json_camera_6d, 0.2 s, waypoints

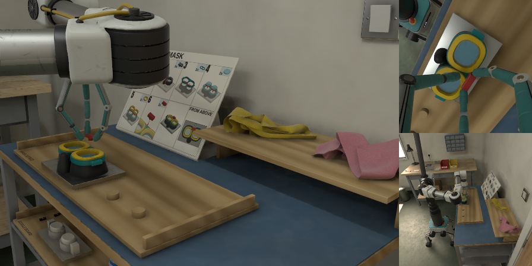R -267 6 975, -1 96 28, 76 -18 62, 29, tips 0 -17 197, 21 8 199, -21 8 199. Base. Camera 380, 1 -96 -28
{"arm": {"position": [-0.267, 0.006, 0.975], "rotation": [-0.646, -0.217, 0.732, 0.763, -0.177, 0.621], "gripper": 0.029, "thumb": [0.000, -0.017, 0.197], "index": [0.021, 0.008, 0.199], "middle": [-0.021, 0.008, 0.199]}, "base": [0.000, 0.000, 0.000]}

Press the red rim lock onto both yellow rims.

{"arm": {"position": [-0.267, 0.012, 0.978], "rotation": [-0.650, -0.221, 0.727, 0.760, -0.174, 0.627], "gripper": 0.014, "thumb": [0.000, -0.017, 0.198], "index": [0.011, 0.007, 0.197], "middle": [-0.011, 0.006, 0.197]}, "base": [0.000, 0.000, 0.000]}
